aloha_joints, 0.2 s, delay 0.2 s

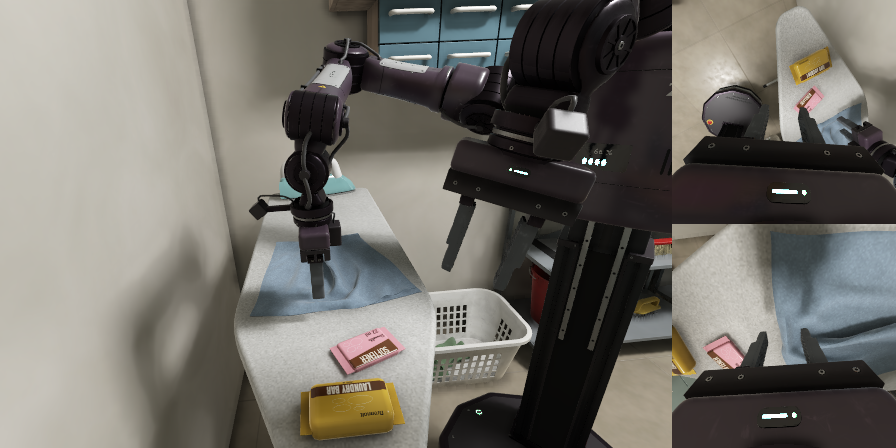R joints -43 111 34 111 -74 10 171, 416 -381 937, 0 0 -100, -71 -70 0, 47. L joints 147 -4 -129 97 -28 39 39, 460 -104 1085, 14 -19 -97, 26 -94 22, 42. Torso joints 719. Camera 783 -12 1269, -69 -60 -39, -64 77 -4
[2.561, -0.077, -2.249, 1.698, -0.480, 0.686, 0.686, 0.38, -0.759, 1.937, 0.601, 1.937, -1.298, 0.175, 2.983, 0.43, 0.719]

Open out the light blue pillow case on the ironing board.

[2.554, -0.051, -2.216, 1.800, -0.444, 0.509, 0.490, 0.38, -0.833, 2.116, 0.578, 1.625, -1.220, 0.335, 2.835, 0.46, 0.719]
